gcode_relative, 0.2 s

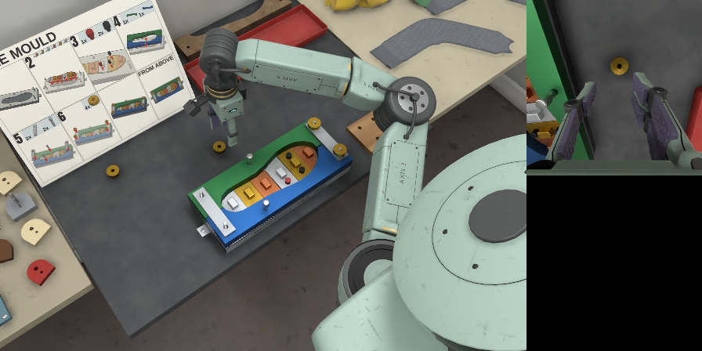R 719 -35 80, -1 0 -100, 99 -13 -1, 48. Base. Camera 143 312 1038, 39 -31 -87, -60 -80 2

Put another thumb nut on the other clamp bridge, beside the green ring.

G91 G1 X7.4 Y11.4 Z-15.9 A-0.1 B0.0 C9.5 S47.6
